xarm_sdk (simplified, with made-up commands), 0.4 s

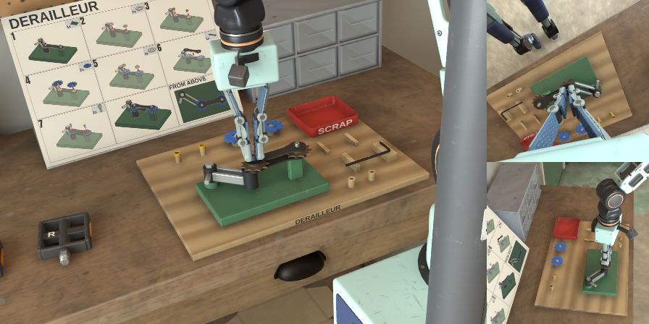R 439 117 995, 0 0 -100, 22 98 0, 6. Base. Camera -425 452 1555, 79 -29 -53, -40 -91 -9
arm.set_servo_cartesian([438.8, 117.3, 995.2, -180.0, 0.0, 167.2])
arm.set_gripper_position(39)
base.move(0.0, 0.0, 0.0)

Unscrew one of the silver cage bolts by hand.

arm.set_servo_cartesian([438.6, 116.7, 994.1, -179.9, -0.1, 131.6])
arm.set_gripper_position(131)
base.move(0.0, -0.1, 0.0)
